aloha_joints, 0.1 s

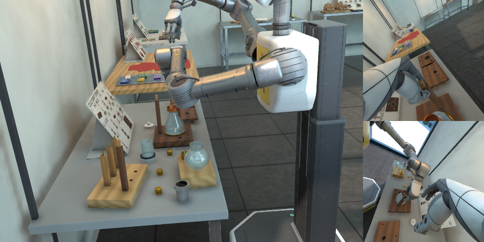R joints 27 111 -2 100 142 -83 -42, 462 -481 465, 0 0 -100, 45 89 0, 73, tips 11 6 134, 26 95 136, 7 95 136, -11 43 71. L joints 79 -1 -58 84 75 -66 11, 480 -339 231, -17 -5 -98, -7 100 -4, 6, tips 16 -34 134, 17 -64 135, 7 -48 68, -11 -46 61. Torso joints 655. Base. Camera 456 1425 727, 1 -94 -35, -100 2 -7
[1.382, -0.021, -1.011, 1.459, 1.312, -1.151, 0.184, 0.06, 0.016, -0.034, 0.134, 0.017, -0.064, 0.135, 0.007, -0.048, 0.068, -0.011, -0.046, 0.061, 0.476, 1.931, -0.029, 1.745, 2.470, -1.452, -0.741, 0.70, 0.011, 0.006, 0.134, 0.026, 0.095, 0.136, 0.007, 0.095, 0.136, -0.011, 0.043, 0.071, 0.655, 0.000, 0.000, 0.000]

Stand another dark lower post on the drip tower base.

[1.372, -0.024, -1.020, 1.455, 1.305, -1.144, 0.179, 0.00, 0.019, -0.062, 0.123, 0.022, -0.037, 0.123, 0.007, -0.048, 0.068, -0.011, -0.046, 0.061, 0.476, 1.932, -0.029, 1.744, 2.471, -1.452, -0.742, 0.71, 0.011, 0.006, 0.134, 0.026, 0.095, 0.136, 0.007, 0.096, 0.136, -0.011, 0.043, 0.071, 0.655, 0.000, 0.000, 0.000]
